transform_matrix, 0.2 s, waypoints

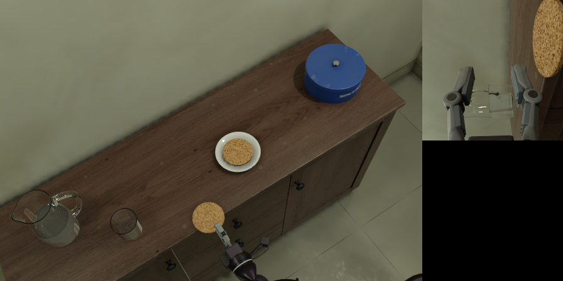R 662 485 75, 100 -1 -2, -2 0 -100, 35. Camera 275 620 1286, 46 -19 -86, -52 -85 -9
matrix: -0.006 -0.019 1.000 0.662 -1.000 -0.002 -0.006 0.485 0.002 -1.000 -0.019 0.075; gripper: 0.035

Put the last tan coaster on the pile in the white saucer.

matrix: -0.006 -0.001 1.000 0.662 -1.000 -0.002 -0.006 0.485 0.002 -1.000 -0.001 0.051
